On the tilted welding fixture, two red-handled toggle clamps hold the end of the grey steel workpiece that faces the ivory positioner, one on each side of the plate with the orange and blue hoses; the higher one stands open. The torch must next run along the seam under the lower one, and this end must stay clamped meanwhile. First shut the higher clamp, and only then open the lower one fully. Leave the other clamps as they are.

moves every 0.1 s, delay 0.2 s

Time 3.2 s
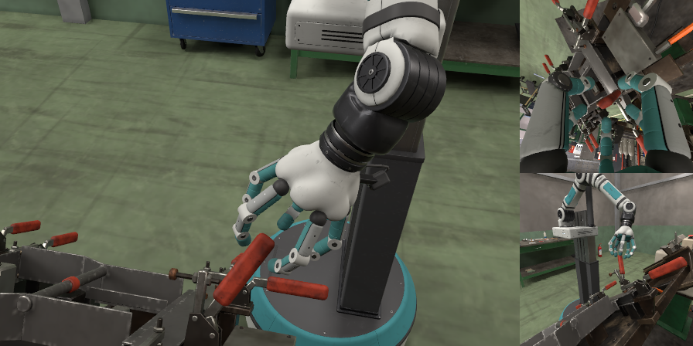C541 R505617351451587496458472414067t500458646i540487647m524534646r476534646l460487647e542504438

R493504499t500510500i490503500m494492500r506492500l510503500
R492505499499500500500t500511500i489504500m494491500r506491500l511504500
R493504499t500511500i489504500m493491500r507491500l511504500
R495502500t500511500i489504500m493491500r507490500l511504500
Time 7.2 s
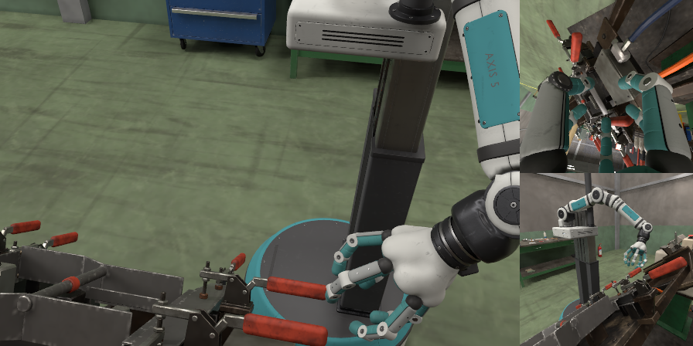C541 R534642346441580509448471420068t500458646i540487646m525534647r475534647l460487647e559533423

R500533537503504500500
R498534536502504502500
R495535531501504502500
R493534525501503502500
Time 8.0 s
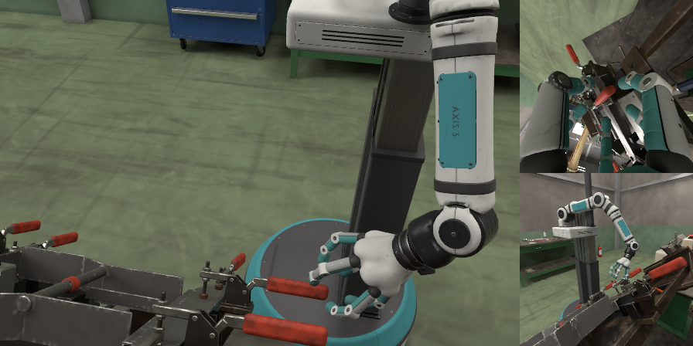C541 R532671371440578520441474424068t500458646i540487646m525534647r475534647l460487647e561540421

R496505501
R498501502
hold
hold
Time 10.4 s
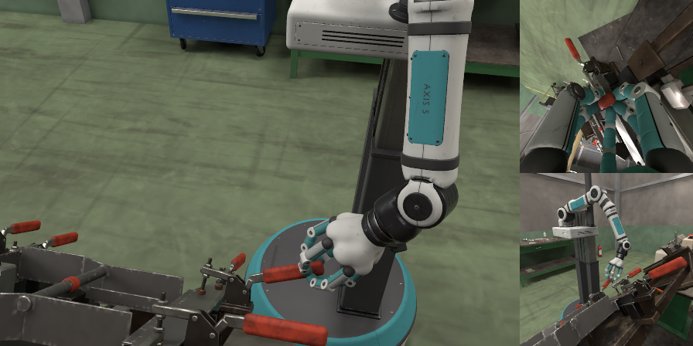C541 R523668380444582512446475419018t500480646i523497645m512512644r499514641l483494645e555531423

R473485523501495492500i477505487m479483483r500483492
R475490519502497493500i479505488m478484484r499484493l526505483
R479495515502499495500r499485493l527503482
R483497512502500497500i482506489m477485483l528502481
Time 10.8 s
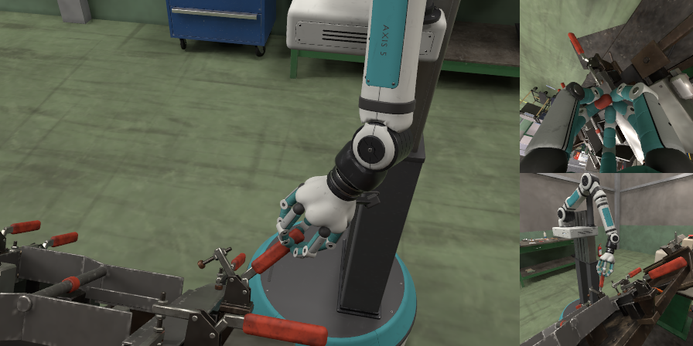C541 R514660388454589504453480414018t500479646i520496643m514511643r500512640l482495646e546514431

R488500509
R492501507503502500500t501523486m476486484r497486494l529501481
hold
Ri484507491m475487484r496486495l530499481
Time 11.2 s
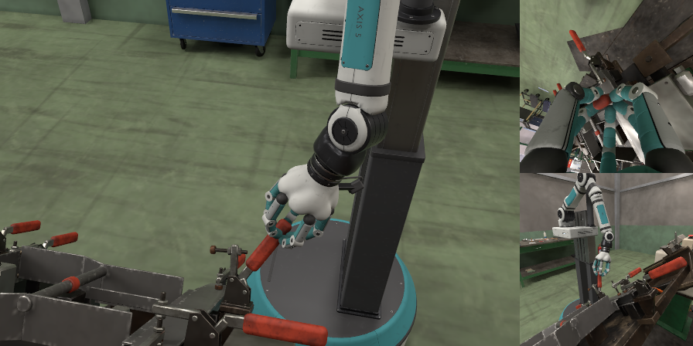C541 R509658391458591501456481413018t500478647i519496643m514511643r500511640l482495646e540509434

hold
R494501506t501524485m474488484r495485495l530498480
R492501507503502500500t501524485
R492501507t501524485m473488483l531497479
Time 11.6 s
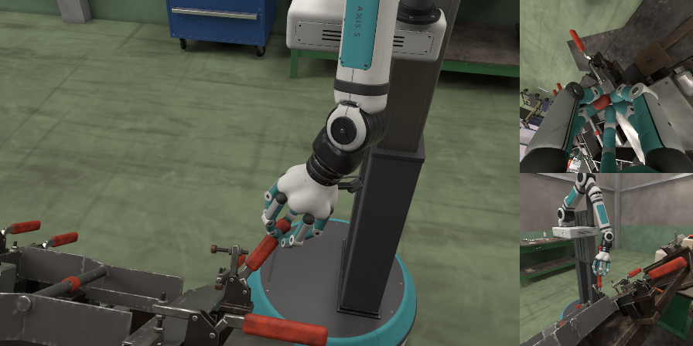C541 R509658391458591501456481412018t500478647i519496643m514511643r500511640l482495646e540509434

R493501506503503500500t501524485r494486496l531497479
R494501506
Rt501525484i485506491r493486496l531496478
Rt501519489i488504494m481487487r497491498l525501484
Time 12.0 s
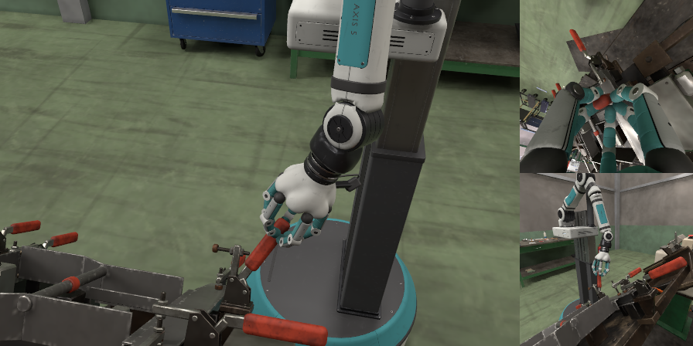C541 R509658391459591501457482412018t500478647i519497643m513512643r500511640l482494646e539509435

R495501506t500507497i496502498m493496497r499497499l509499496
R496500506t500499500i500499500m500501500r500501500l499500500
R496500506503503501500
R497500505i499499499m500500499r499501500l499499500
R501498506t500499499i498499499m499500499l498499500
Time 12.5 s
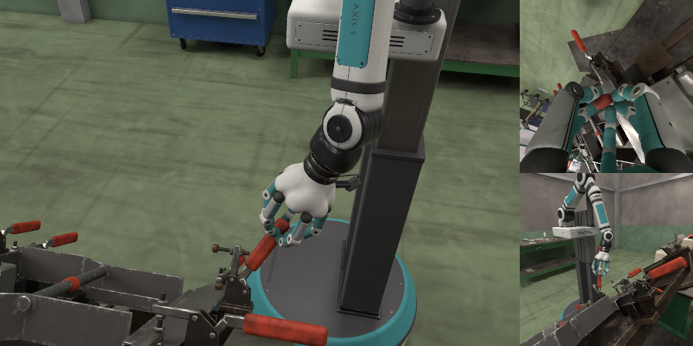C541 R508658392459591502455482412021t500477647i522497644m514513644r500512640l482494646e539509435

R505494507t500497499i500498499m500501499r497502500l496499500
R510487509t500493500i505495500m502505500r490508503l491497501
R513480509t500491501i511492501m505511501r484515505l488496501
R514472504t500490501i516490502m507514502r483514505l487496501
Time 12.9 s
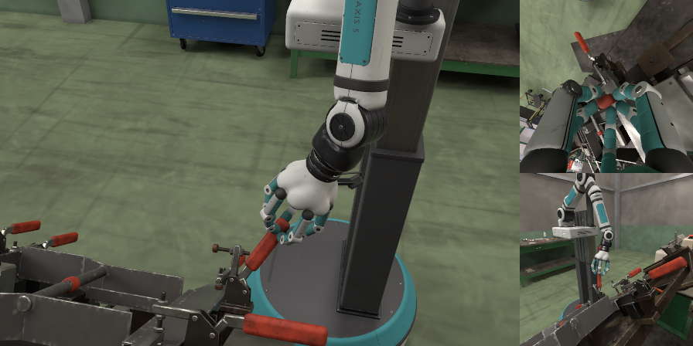C541 R510656393459591504454483413026t500474646i524496644m516516644r498515640l479493646e540508435

R514466498t500489500i515494502m507513502r486512503l488496500
R513460492500501501500t500489500i512496501m507511501r489510502l488496500
R510457490t500489500i510497501m507510501r491510501l488496500
R508460489t500489499i511497500m507510500r492510500l488496500
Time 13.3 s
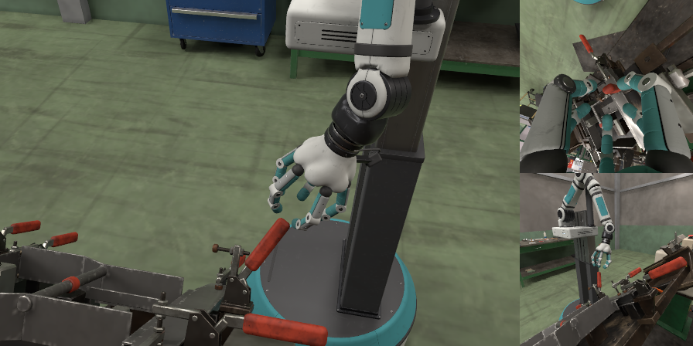C541 R516643394458591504454483413059t500461647i540487646m523530646r480530646l465488647e544499442

R507466489501501500500t500489500i511497500m507510500r492510500l489496500
R505476490t500489500i511496500m507510500r492510500l489496500
R503484492t500492500i508497500l491497500
R502492496t500495500i504499500
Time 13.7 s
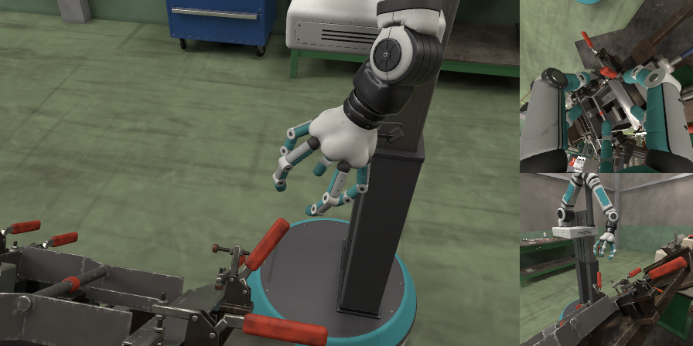C541 R520627388458590505453483413088t500447647i553483647m531542647r470542646l451484647e547492450

Ri501500500m501502500
Ri499501500r499501500l499500500
hold
hold
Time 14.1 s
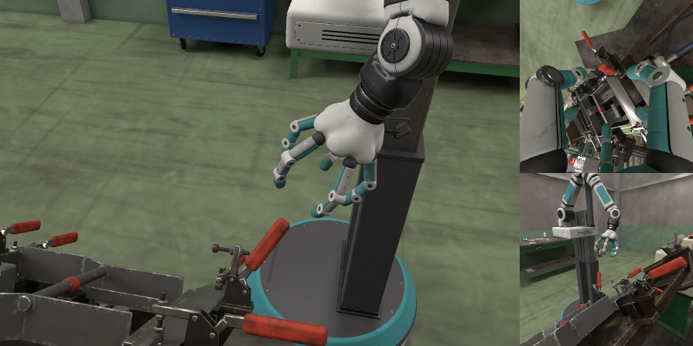C541 R521625387458590506453483413101t500441647i558481647m535547647r466547646l444481647e548491451

Ri499500500
hold
hold
hold
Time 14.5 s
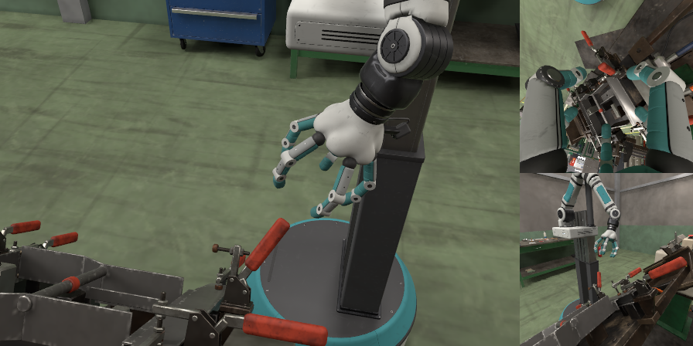C541 R521625387458590506453483413102t500441647i557482647m535547647r465548646l444482647e548491451

hold
hold
hold
hold
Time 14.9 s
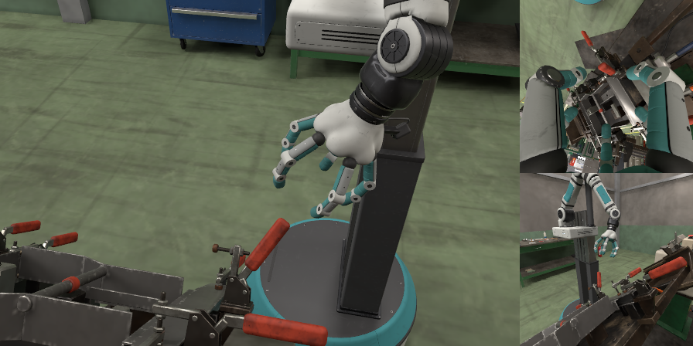C541 R521625387458590506453483413102t500441647i557482647m535547647r465548646l444482647e548491451

done
